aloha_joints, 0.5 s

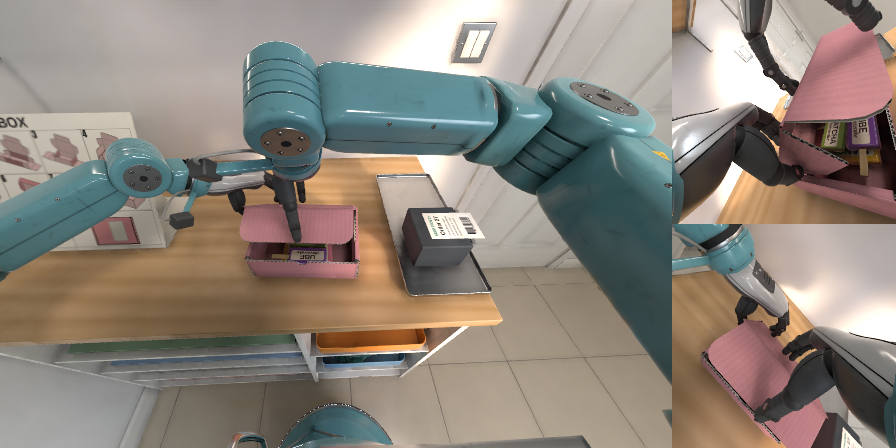R joints 107 6 -82 103 68 -98 88, 450 55 170, -12 -2 -99, 99 10 -12, 89, tips 15 -5 125, 21 99 125, 4 99 125. L joints 73 53 -62 111 79 -49 -2, 532 134 108, 16 -22 -96, -57 78 -27, 47, tips 15 -17 124, 21 -81 125, 4 -77 125. Torso joints 258. Base. Camera 167 -2 451, 67 -3 -74, -4 -100 0
[1.281, 0.931, -1.081, 1.940, 1.379, -0.849, -0.029, 0.49, 0.015, -0.017, 0.124, 0.021, -0.081, 0.125, 0.004, -0.077, 0.125, 1.860, 0.108, -1.423, 1.798, 1.193, -1.703, 1.536, 0.92, 0.015, -0.005, 0.125, 0.021, 0.099, 0.125, 0.004, 0.099, 0.125, 0.258, 0.000, 0.000, 0.000]

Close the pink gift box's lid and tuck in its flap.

[1.374, 0.754, -1.039, 1.549, 1.760, -1.071, -0.599, 0.48, 0.015, -0.016, 0.124, 0.021, -0.078, 0.125, 0.004, -0.077, 0.125, 1.826, 0.090, -1.460, 1.790, 1.145, -1.693, 1.584, 0.93, 0.016, -0.006, 0.124, 0.021, 0.099, 0.125, 0.004, 0.099, 0.125, 0.258, 0.000, 0.000, 0.000]
